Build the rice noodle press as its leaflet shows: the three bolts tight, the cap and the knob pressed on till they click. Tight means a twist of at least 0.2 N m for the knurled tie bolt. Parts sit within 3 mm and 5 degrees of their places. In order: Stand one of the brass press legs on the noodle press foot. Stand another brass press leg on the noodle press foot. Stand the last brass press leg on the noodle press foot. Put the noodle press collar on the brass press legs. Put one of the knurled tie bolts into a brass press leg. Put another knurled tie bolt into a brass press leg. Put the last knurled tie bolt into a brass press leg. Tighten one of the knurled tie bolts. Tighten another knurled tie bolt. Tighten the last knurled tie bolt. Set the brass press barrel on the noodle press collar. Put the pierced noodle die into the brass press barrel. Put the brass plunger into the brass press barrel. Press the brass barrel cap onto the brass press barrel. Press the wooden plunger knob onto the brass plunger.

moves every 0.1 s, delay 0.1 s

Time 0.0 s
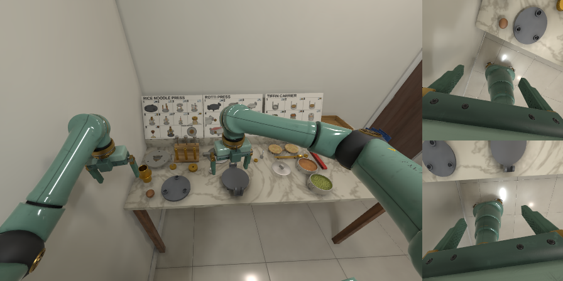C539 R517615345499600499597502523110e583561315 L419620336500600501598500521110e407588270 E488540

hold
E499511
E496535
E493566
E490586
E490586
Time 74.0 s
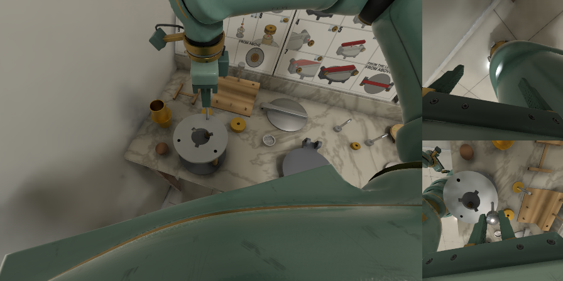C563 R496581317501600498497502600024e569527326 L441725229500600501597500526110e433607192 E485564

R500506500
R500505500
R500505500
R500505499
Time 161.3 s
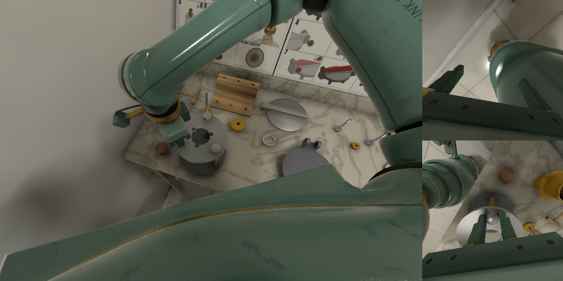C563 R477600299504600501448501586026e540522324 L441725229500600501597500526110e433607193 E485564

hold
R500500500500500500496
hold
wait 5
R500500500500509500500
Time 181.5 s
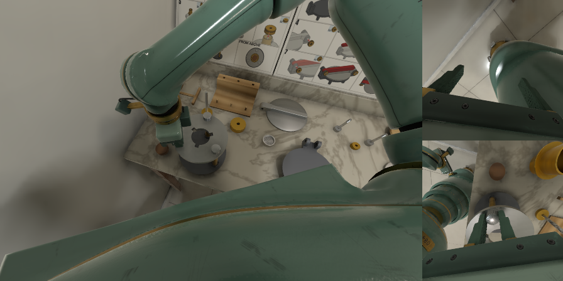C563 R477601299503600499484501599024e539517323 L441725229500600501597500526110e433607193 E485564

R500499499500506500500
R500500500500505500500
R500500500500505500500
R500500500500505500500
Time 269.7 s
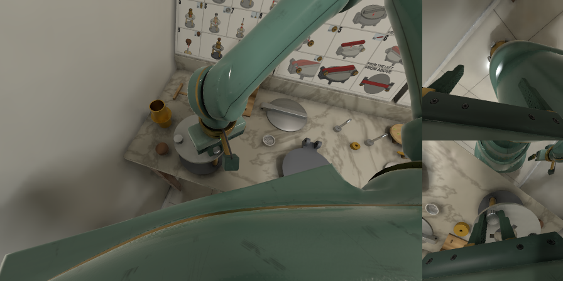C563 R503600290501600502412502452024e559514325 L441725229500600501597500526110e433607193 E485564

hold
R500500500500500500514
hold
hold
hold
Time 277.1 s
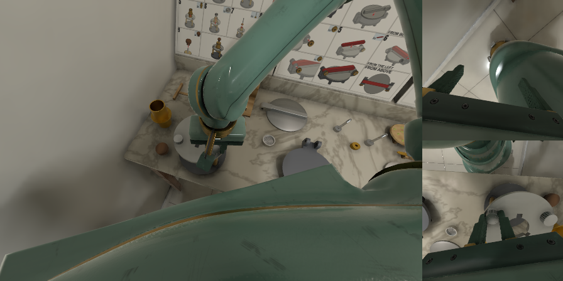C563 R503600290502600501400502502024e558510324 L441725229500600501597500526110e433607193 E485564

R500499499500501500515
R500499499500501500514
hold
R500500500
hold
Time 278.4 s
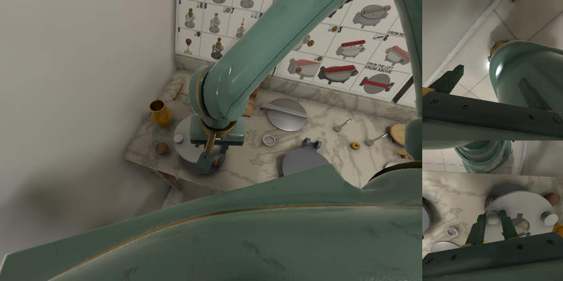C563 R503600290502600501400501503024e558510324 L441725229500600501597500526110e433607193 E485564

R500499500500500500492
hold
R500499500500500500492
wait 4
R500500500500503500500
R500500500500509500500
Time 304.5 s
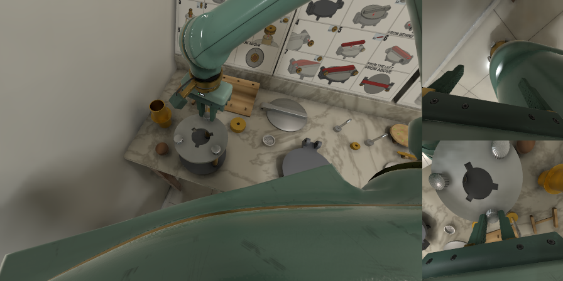C563 R497598317502600500411502546024e561510324 L441725229500600501597500526110e433607193 E485564

R500499499500535500500
R500499499500539500500
R500499499500539500500
R500499499500539500500
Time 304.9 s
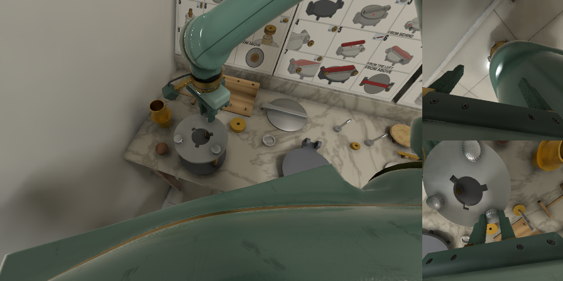C563 R497599317502600500439501579024e559506322 L441725229500600501597500526110e432607193 E485564

R500499499500540500500
R500499499500540500500
R499499499500539500500
R499499499500540500500
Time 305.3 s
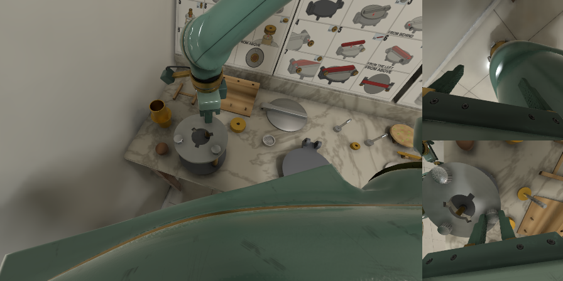C563 R497599317501600499491501600024e556501320 L441725229500600501597500526110e432607193 E485564

R499499499500540500500
R500499500500539500500
R500499500500539500500
R500499500500540500500
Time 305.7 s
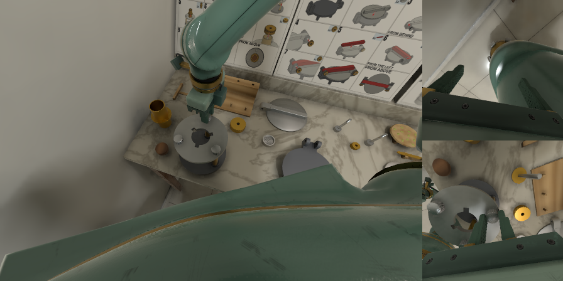C563 R497599317500600498547502588024e552496317 L441725229500600501597500526110e433607193 E485564

R500499500500540500500
R500499500500539500500
R500499500500539500500
R500499500500540500500
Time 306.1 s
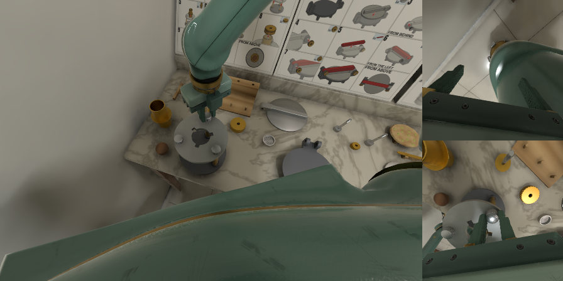C563 R497599317499600498587502549024e547490313 L441725229500600501597500526110e433607193 E485564

R500499500500540500500
R500499500500539500500
R500499500500539500500
R500499500501539500500
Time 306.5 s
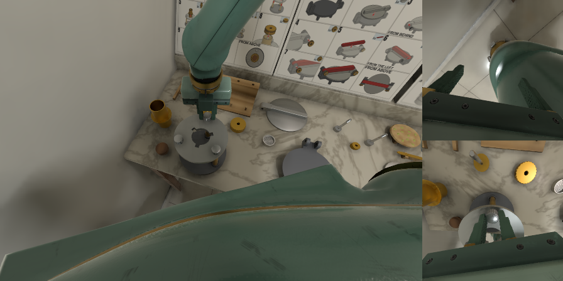C563 R497599317498600499600502493024e541486309 L441725229500600501597500526110e433607193 E485564

R500499500501539500500
R500499500500539499500
R500499500500539500500
R500499500500537500500
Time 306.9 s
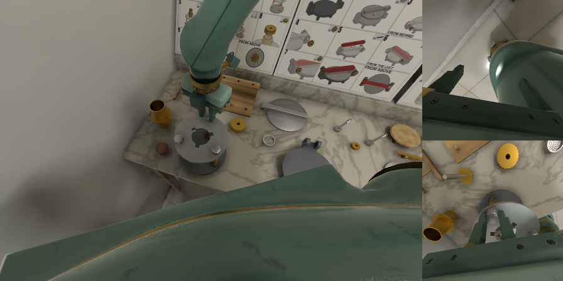C563 R497599317498600500576501434024e536483305 L441725229500600501597500526110e433607193 E485564

R500499500500524500500
hold
hold
hold
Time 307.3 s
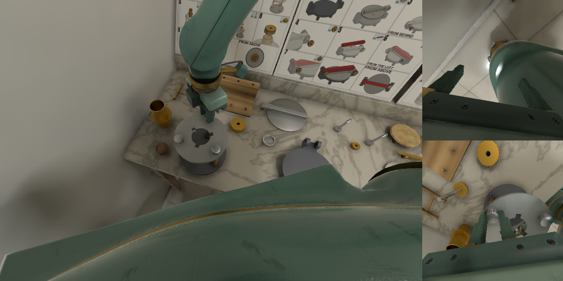C563 R497599317498600501554502416024e536484305 L441725229500600501597500526110e433607193 E485564

R500500500500500500515
R500500500500500500514
hold
hold
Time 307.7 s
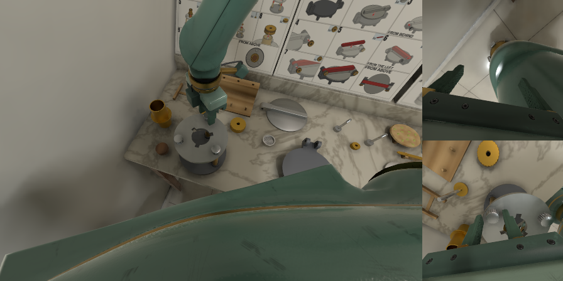C563 R497599317498600501554502416038e537484305 L441725229500600501597500526110e433607193 E485564

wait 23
R500499499500508500500e505502504
R500499499500516500500e506502504
R500500500500520500500e503501502
R500500500500520500500e500500500
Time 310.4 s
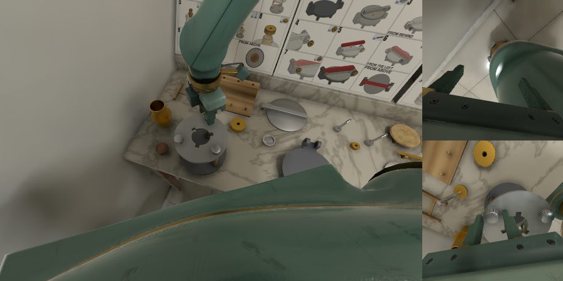C563 R497599317498600501545501410038e538484306 L441726229500600501597500526110e433607193 E485564

R500499500500520500500e500500500
R500499500500515500500
R499499500500507500500
hold
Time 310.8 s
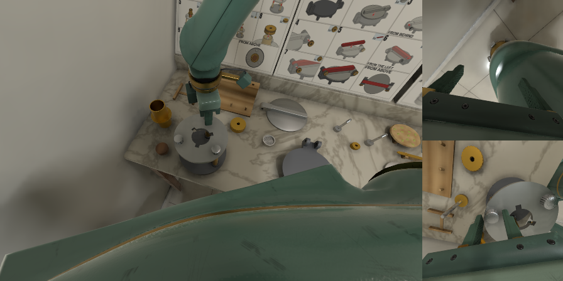C563 R497599317499600501519501402038e538484306 L441725229500600501597500526110e433607193 E485564

hold
hold
R501499500500500500495
hold
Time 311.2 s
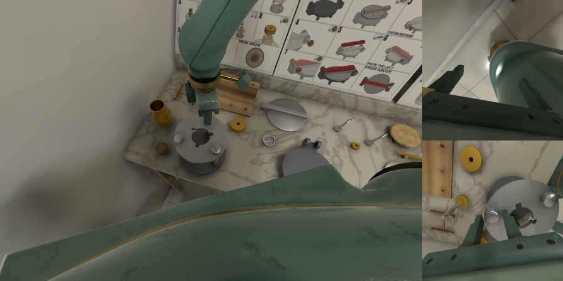C563 R497598316499600501518501402036e538484306 L441725229500600501597500526110e433607193 E485564

R500500499500500500495
R500500499
R500500500500500500495
hold
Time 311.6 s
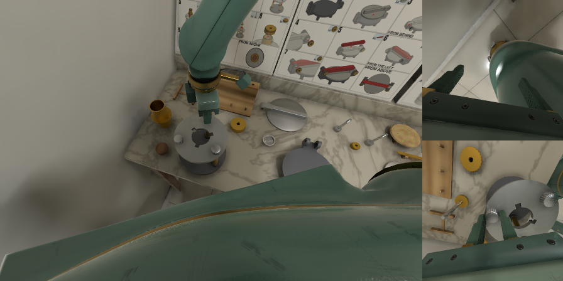C563 R497598316499600501518501402028e537484306 L441725229500600501597500526110e433607193 E485564

R500500499500500500495
hold
R500500499500500500495
hold
R500500500500500500504
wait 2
R499499500499501500500
R499498500499502500500
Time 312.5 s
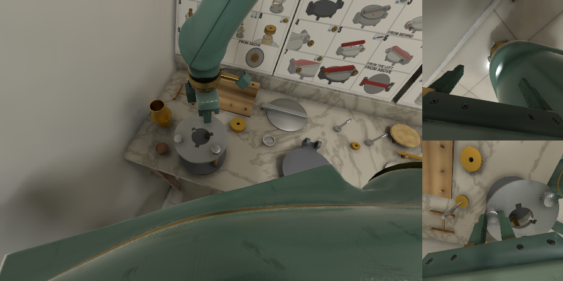C563 R497598317499600501518501402024e537484306 L441725229500600501597500526110e433607193 E485564

R500500500500499500500
hold
hold
hold
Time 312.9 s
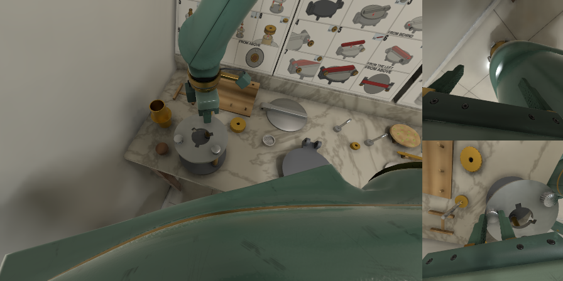C563 R497598317499600501518501402024e538484306 L441725229500600501597500526110e433607193 E485564

hold
R500499500500501500500
hold
R500500500500500500500
R500500500500499500500
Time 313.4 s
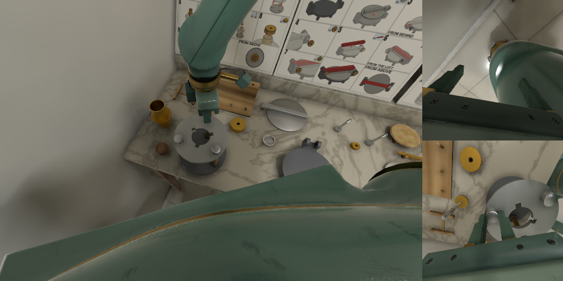C563 R497598316499600501517501402024e538484306 L441725229500600501597500526110e433607193 E485564

hold
hold
hold
R500500500500500500515
R500500500500500500514
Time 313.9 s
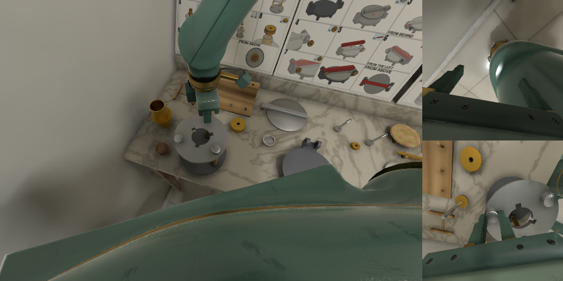C563 R497598317499600501518501402024e538484306 L441725229500600501597500526110e433607193 E485564

hold
hold
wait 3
R500499500500494500500
R501499499500473500500
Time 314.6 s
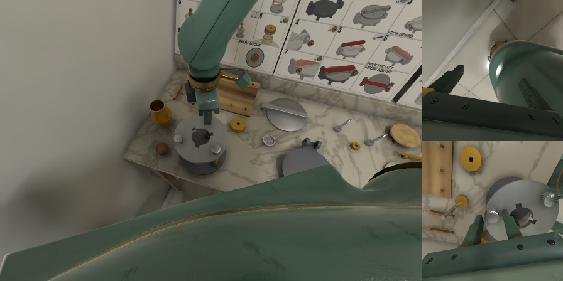C563 R497598317499600500519501402038e538485306 L441725229500600501597500526110e433607193 E485564

R502500500500458500500
R502500500500468500500
R501500501
hold
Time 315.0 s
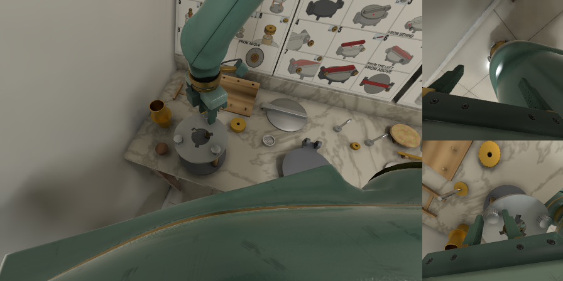C563 R497598317499600500558501419038e543488310 L441725229500600501597500526110e432607193 E485564

hold
hold
R501500499500500500495
hold
R500499499500500500495
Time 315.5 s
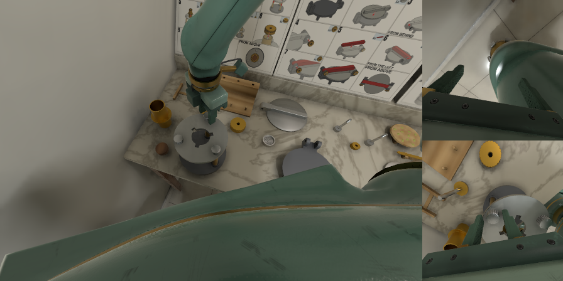C563 R498598317499600500558501419033e543488311 L441725229500600501597500526110e433607193 E485564

R500499500
R500500500500500500495
R500500500
R500500500500500500495
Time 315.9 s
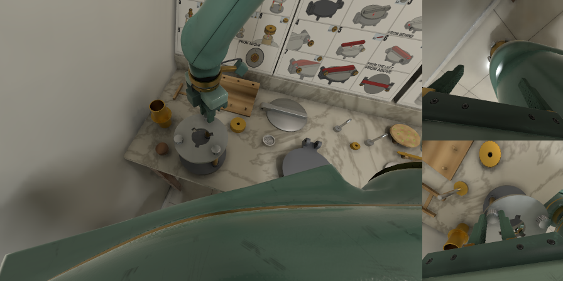C563 R498598317499600500558501419025e543488311 L441725229500600501597500526110e433607193 E485564

hold
R500500500500500500495
R500500500500500500504
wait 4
R500500500500503500500
R500500500500512500500
R500500500500522500500
R500500500500524500500
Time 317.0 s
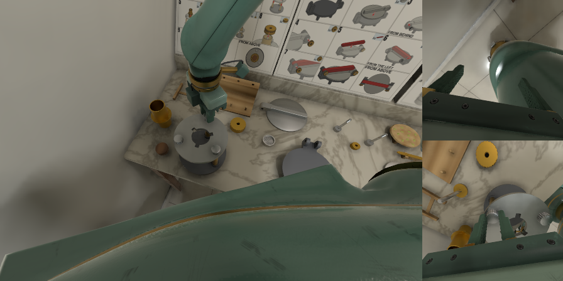C563 R498598317499600500548501412024e542487310 L441725229500600501597500526110e432607193 E485564

R500500500500515500500
hold
hold
R500500500500500500514
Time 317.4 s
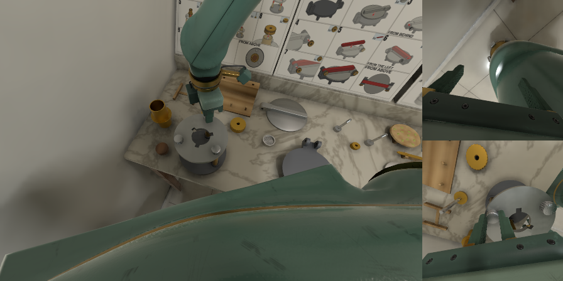C563 R498598317499600500532501405024e540485308 L441725229500600501597500526110e433607193 E485564

hold
hold
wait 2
R500499500500495500500
R500499499500474500500
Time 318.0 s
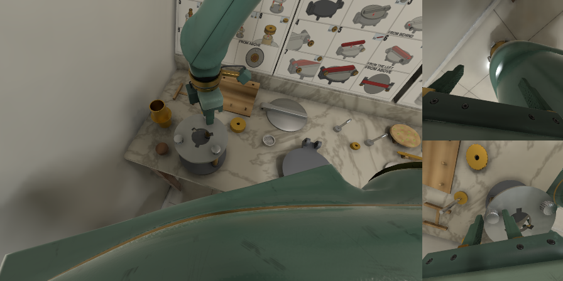C563 R498598317499600500532501405038e540485308 L441725229500600501597500526110e433607193 E485564

R501500499500453500500
R501500500500443500500
R501500500500442500500
R500500500500441500500
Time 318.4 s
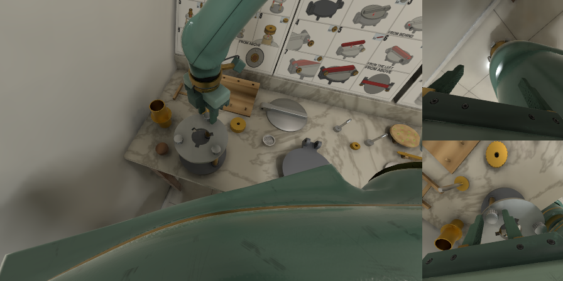C563 R498598317499600499583501445038e548492315 L441725229500600501597500526110e432607193 E485564

R500500500500442500500
R500500500500442500500
R500500500500442500500
R500500500500442500500
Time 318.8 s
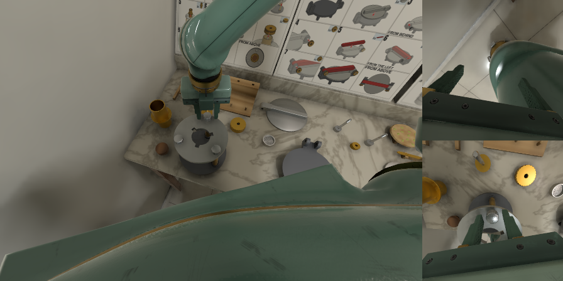C563 R497598317500600499599501516038e554499319 L441725229500600501597500526110e433607193 E485564

R500500499500448500500
R500500499500467500500
hold
hold
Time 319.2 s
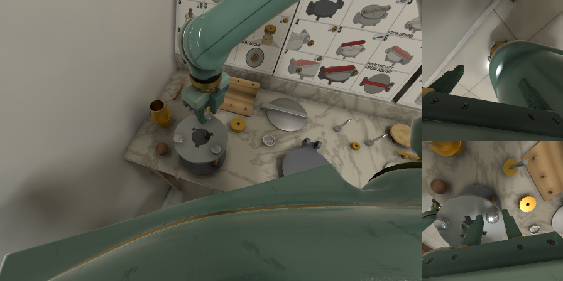C563 R497598317500600499565501576038e559506322 L441725229500600501597500526110e432607193 E485564

hold
hold
R500500500500500500495
hold
R500499500500500500495
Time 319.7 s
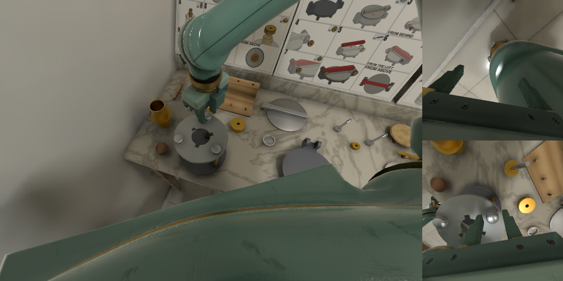C563 R497598317500600499565501576036e559506322 L441725229500600501597500526110e433607193 E485564

R500499499500500500495
R500500499500500500495
R500500500500500500495
R500500500500500500495
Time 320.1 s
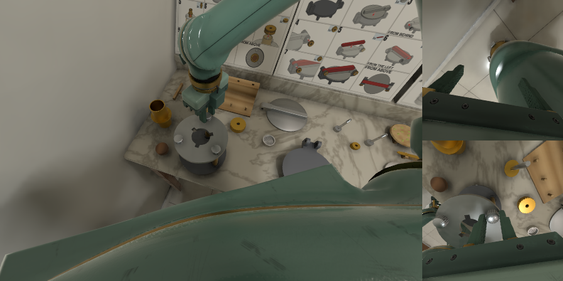C563 R497598317500600499565501576026e559506322 L441725229500600501597500526110e433607193 E485564

R500500500500500500495
hold
R500500500500500500495
hold
hold
R500500500500500500504
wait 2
R500500500500504500500
R500500500500517500500
R500500500500531500500
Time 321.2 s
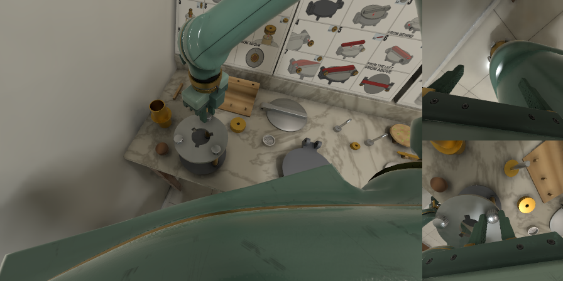C563 R497598317501600499566501575024e559506322 L441725229500600501597500526110e433607193 E485564

R500500500500538500500
R500500500500539500500
R500499500500539500500
R500499500500539500500
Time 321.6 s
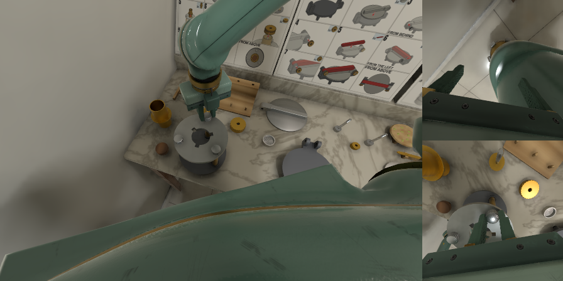C563 R497598317500600499594501535024e556501320 L441725229500600501597500526110e433607193 E485564

R500499500500539500500
R500499499500538500500
R500499499500538500500
R500499499500539500500
